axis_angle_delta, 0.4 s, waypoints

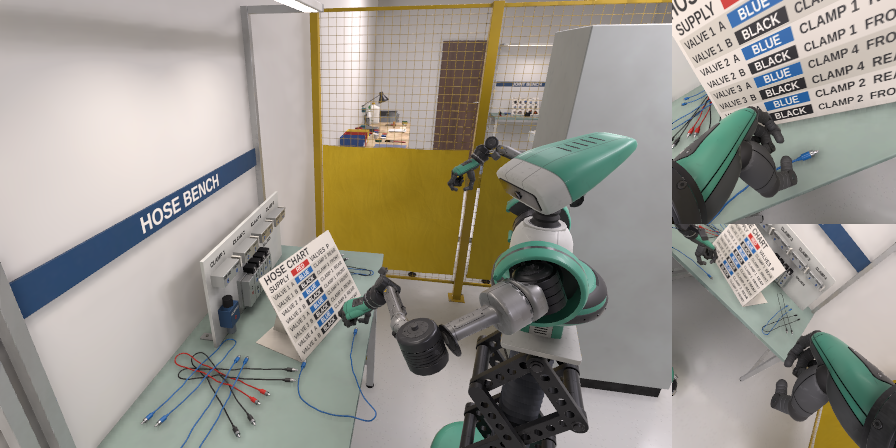R 289 -481 382, 0 0 -100, 91 42 0, 10, tips 17 29 106, 17 65 108, 6 43 74, -10 40 66, -22 39 60. L 516 92 60, 5 -20 -98, -96 -27 0, 11, tips 17 -28 106, 18 -65 107, 6 -43 74, -10 -41 66, -21 -39 59. Base. Camera 128 1072 886, 39 -83 -40, -91 -42 -1

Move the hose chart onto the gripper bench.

right position: 0.0 0.0 0.0; gripper: 1.0; thumb: 0.0 0.0 0.0; index: 0.0 0.0 0.0; middle: 0.0 0.0 0.0; ring: 0.0 0.0 0.0; little: 0.0 0.0 0.0
left position: -0.8 -6.5 12.1; rotation: 0.12 0.75 -0.65 17.1; thumb: 0.0 0.0 0.0; index: 0.0 0.1 0.0; middle: 0.0 0.0 0.0; ring: 0.0 0.0 0.0; little: 0.0 0.0 0.0
base: 0.0 0.0 0.0
